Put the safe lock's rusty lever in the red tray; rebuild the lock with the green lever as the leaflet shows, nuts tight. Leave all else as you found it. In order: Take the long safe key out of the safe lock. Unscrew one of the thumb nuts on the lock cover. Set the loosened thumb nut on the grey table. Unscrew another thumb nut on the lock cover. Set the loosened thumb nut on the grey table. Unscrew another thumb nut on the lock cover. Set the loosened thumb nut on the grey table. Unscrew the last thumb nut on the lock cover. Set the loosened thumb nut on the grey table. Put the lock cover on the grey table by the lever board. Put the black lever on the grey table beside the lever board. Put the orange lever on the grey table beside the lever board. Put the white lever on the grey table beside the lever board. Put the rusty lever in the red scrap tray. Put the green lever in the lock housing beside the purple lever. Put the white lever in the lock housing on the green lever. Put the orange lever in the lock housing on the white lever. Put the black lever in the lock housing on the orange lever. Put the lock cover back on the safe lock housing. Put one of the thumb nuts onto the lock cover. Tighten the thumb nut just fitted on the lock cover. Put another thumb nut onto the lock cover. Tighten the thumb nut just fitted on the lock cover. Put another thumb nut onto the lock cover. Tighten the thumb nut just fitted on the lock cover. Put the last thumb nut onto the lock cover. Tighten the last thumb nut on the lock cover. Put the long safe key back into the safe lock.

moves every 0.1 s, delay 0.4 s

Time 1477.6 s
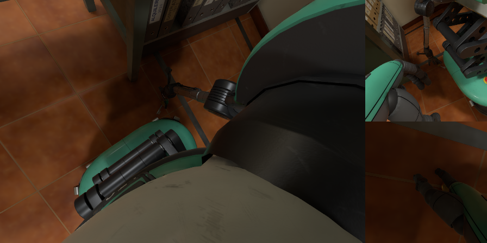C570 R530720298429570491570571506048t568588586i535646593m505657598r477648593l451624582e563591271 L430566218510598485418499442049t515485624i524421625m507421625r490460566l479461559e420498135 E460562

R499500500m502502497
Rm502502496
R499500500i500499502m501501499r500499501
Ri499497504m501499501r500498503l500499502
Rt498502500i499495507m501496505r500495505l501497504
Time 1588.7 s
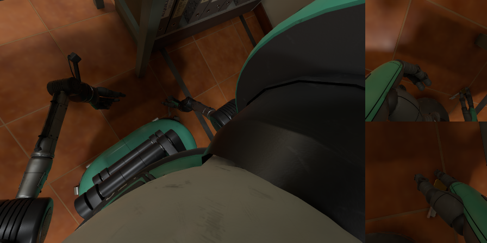C570 R556722274471576442508562578047t568589586i534645594m506656599r477643599l451622583e569591258 L490672285591542505542409503046t515484624i524423625m507423625r490460566l479461559e454591206 E460562

hold
Rm499501498
hold
hold
hold
R500498501
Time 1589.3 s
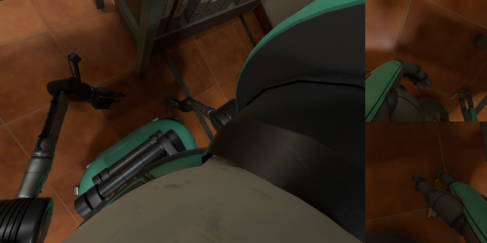C570 R556722274471576441507563578049t569587586i534646593m506657598r477648593l450623582e569591258 L490672285591542505542409503046t515484624i524423625m507423625r490460566l479461559e454591206 E460562

R500497503
R500497505
R500498506m500500501
R500501504
R500503501
R500503499
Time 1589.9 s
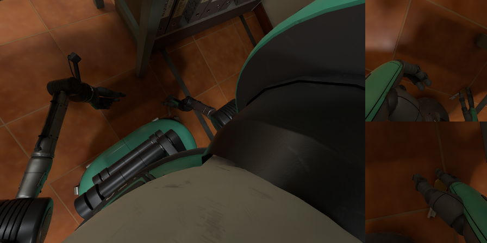C570 R556721275471575441507564577049t569587586i534646593m505658596r477648593l450623582e570590258 L490672285591542505542409503046t515484624i524423625m507423625r490460566l479461559e454591206 E460562

R500502497m501499501
hold
hold
Rm499498502
Rm498498502
